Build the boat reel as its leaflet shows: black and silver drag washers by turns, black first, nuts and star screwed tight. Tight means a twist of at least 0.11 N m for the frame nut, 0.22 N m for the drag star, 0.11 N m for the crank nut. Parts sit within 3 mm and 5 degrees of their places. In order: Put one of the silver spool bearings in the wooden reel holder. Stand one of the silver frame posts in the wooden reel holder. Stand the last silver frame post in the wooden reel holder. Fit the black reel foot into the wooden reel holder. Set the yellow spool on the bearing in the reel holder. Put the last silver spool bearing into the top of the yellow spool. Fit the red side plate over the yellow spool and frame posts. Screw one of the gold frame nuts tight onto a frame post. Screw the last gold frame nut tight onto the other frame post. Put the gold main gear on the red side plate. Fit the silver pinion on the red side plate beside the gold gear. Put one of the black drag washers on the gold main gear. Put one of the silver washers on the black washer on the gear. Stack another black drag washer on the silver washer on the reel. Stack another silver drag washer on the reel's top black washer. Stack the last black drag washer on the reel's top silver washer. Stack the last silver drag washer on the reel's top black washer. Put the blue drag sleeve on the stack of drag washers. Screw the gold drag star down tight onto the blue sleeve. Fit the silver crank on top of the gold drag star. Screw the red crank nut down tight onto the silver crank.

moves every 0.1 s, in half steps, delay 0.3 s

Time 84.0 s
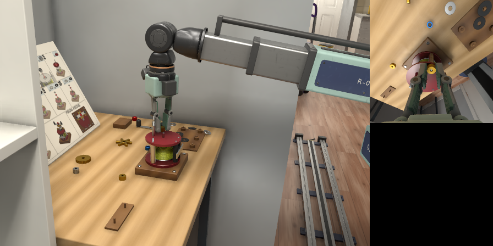C522 R490595481502600496590500544017e513541478

R502502500500644500500
R502500500500644500500
R502500500500642500500
R502500500500634500514
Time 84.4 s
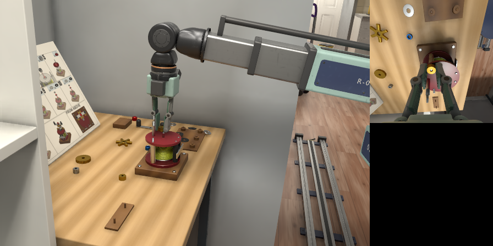C522 R490595480498600496592500460017e515541478

R502500500500594500507
R500498500500548500500
hold
hold
